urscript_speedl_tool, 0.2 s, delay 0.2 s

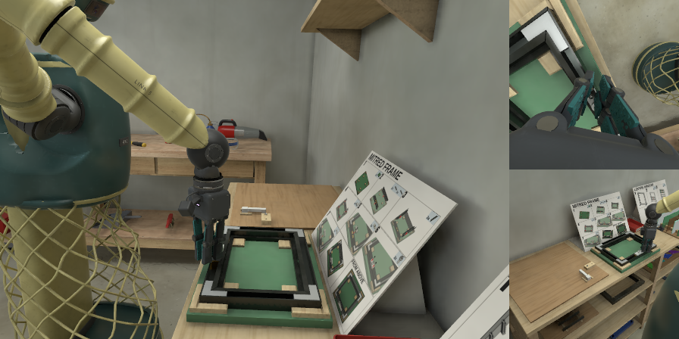R -92 362 665, 0 100 0, -69 0 72, 13. Camera 1294, 1 25 97, 100 -3 0

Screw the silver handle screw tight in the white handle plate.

speedl(in_tool([-0.004, -0.040, -0.001, 0.00, 0.00, -1.99]), a=5)
rq_move(225)
